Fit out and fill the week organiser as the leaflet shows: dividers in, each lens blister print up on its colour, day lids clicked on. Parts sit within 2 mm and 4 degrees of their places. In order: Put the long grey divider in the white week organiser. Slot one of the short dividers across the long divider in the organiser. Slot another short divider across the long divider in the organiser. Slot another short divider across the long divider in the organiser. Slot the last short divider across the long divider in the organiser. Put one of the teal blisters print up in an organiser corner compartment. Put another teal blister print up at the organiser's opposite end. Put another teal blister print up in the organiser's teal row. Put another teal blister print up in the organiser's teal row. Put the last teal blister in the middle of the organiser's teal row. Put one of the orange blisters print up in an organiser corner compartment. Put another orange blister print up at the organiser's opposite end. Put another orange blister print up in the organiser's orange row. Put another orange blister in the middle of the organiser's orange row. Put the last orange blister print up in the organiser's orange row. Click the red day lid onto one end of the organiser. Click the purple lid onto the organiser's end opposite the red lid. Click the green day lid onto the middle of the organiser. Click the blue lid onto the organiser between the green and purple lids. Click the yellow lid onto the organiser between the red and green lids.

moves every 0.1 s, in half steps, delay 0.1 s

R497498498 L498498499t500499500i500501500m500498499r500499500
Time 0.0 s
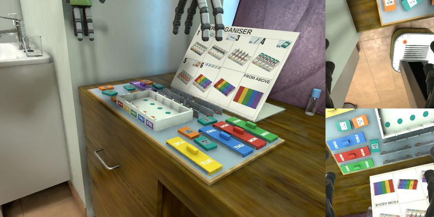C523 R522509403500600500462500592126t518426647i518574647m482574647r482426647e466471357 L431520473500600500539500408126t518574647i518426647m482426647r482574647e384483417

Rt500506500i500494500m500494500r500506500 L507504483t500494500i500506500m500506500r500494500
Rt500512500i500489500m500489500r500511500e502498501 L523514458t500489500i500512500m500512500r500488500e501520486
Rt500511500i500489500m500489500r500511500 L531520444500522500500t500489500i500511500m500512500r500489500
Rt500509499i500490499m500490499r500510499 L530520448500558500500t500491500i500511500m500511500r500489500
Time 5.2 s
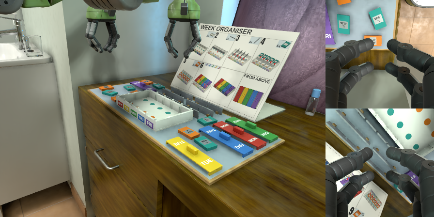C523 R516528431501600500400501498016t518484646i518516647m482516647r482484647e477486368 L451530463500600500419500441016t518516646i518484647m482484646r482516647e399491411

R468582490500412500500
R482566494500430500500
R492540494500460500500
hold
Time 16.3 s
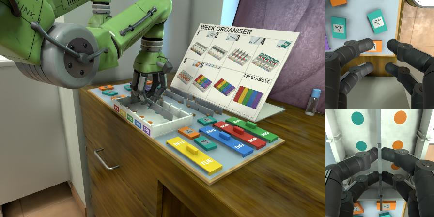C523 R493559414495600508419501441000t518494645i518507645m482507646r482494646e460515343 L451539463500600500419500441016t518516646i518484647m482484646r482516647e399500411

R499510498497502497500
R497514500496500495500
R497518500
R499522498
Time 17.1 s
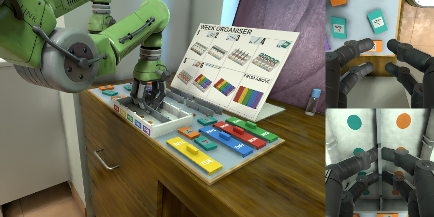C523 R493565414498600505419501442000t518494645i518507645m482507646r482494646e460516343 L451539463500600500419500441016t518516646i518484647m482484646r482516647e399500411

hold
R499502498t500512494i500483491m500483491r500517491
Rt500501500i500499500m500499500r500501500
Rt500499500i500501500m500501500r500499500
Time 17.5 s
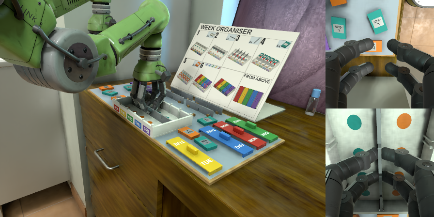C523 R493565414498600505419501442000t518493646i518508645m482508646r482493646e460516344 L451539463500600500419500441016t518516646i518484647m482484646r482516647e400500411

Rt500498500i500501500m500501500r500499500
Rt500498499i500501499m500501499r500499499
Rt500498500i500502500m500502500r500498500
Rt500498500i500503500m500503500r500497500
Ri500502500m500502500
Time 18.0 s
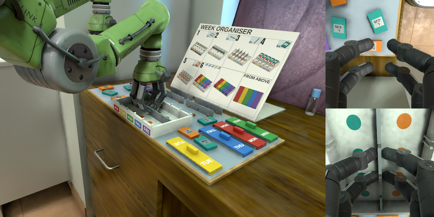C523 R493566414497600505419501442004t518490645i518510645m482510646r482491646e460516343 L451539463500600500419500441016t518516646i518484647m482484646r482516647e400500411

Rt500498500i500501500m500502500r500497500
Rt500498500i500501501m500502500r500497500
Rt500498501
Rt500498501i500502502
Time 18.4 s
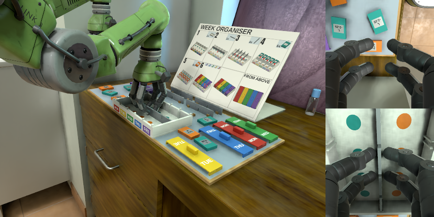C523 R493566414498600505419501442009t518487646i518513646m482513646r482487646e459516343 L451539463500600500419500441016t518516646i518484647m482484646r482516647e399500411

Ri500501501
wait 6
R499470498 L529500494t500499500i500502500m500502500r500498500
R502438496499500498500 L565502489t500495498i500509497m500509497r500491497
R510408487496500498500m500500501 L599504486t500499499i500502499m500502499r500498499
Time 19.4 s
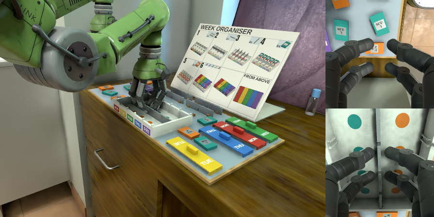C523 R493562414498600506419501442012t518486647i518514647m482514646r482486646e460516344 L455539462500600500419500441014t518516646i518485646m482485646r482515646e400500411

R521400472 L618506483t500495498i500508497m500508497r500492497
R540420445496500498500 L628508483t500501502i500496502m500497502r500504502
R554454422493500498500 L629506481t500500501i500501500m500501500r500499500
R554490422 L629506481t500502502i500495502m500495502r500505502
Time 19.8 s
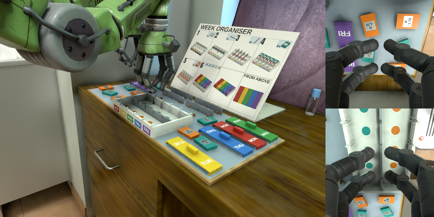C523 R501544404500600503419501442012t518486647i518514647m482514647r482486646e461507341 L482542459499600500419499441008t518513646i518489646m482489646r482511646e419497419

R542510438e499484472 L629504481e554492514
R524512464496500498500 L628506483e598472522
R508504485 L629510484
L623526484
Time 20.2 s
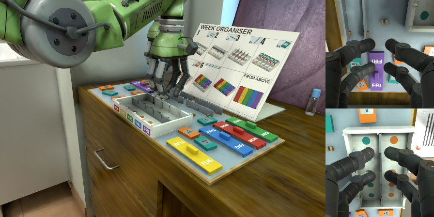C523 R507546396500600501419500442012t518486647i518514647m482514647r482486646e461505337 L508543456498600500419498441012t518514647i518486647m482486647r482514647e440491424

R497500500500500500500 L609544486
L576558490
L542562493
L514542498
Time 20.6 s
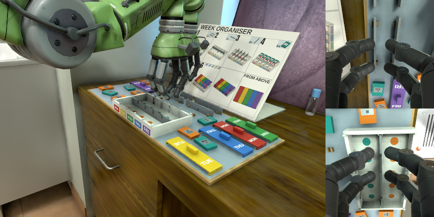C523 R507546396500600501419500442012t518486647i518514647m482514647r482486646e460505337 L525553454498600500419498441012t518514647i518486647m482486647r482514647e453486426

L503516500
hold
hold
hold
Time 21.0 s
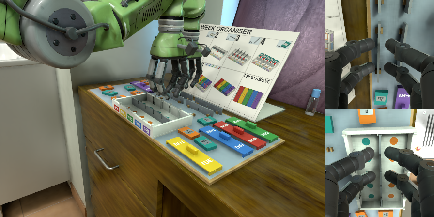C523 R506546396500600501419500442012t518486647i518514647m482514647r482486646e460505337 L526557454500600500419500441012t518514647i518486647m482486647r482514647e454486426

hold
L497498500
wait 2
L484518519
L475534535
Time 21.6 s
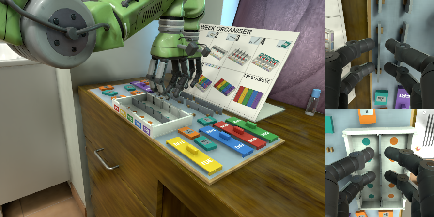C523 R507546396500600501419500442012t518486647i518514647m482514647r482486646e460505337 L526557454500600500419500441012t518514647i518486647m482486647r482514647e454487426

L477540528
L489532512499502498500
L496526501
L499520498500500500500
